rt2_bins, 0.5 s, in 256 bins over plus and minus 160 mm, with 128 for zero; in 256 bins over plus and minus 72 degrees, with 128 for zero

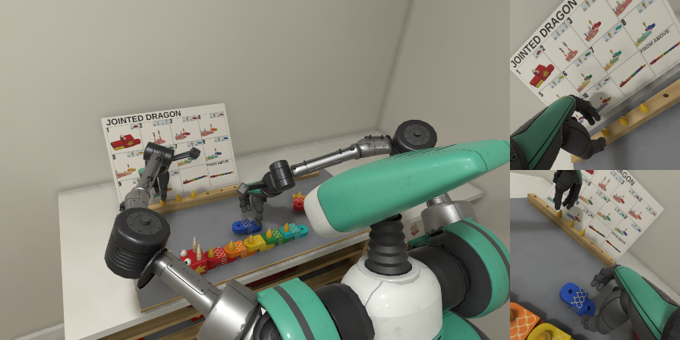R 576 35 69, 0 2 -100, 100 5 0, 54, tips 15 12 125, 24 81 125, 6 81 125, -10 40 66, -21 39 59. L 760 260 86, 0 0 -100, -100 -1 0, 30, tips 15 -25 125, 24 -70 125, 7 -69 125, -10 -40 66, -21 -39 60. Base. Camera -129 419 726, 75 -41 -53, -45 -89 6

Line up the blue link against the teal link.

0 124 137 125 128 128 128 111 128 128 128 128 128 128 128 128 128 128 128 128 128 128 128 128 129 128 128 128 128 174 128 128 128 128 128 128 128 128 128 128 128 128 128 128 128 128 128 128
